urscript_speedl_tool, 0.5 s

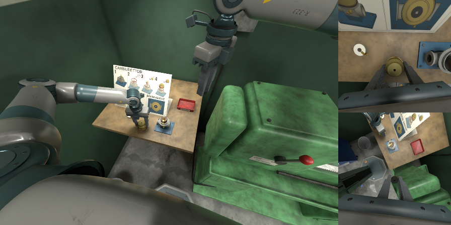R 126 297 336, 0 100 0, 73 0 68, 25. L -183 692 433, 0 100 0, 99 0 -11, 62. Base. Head 18 52. Camera 1559, 0 79 61, 100 0 0

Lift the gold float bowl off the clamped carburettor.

speedl(in_tool([0.000, 0.000, 0.000, 0.00, 0.00, 0.00]), a=5) # right
rq_move(224) # right
speedl(in_tool([0.000, 0.000, 0.004, 0.00, 0.00, 0.00]), a=5) # left
rq_move(139) # left
set_base([0.000, 0.000, 0.000])
set_head([0.00, 0.00])
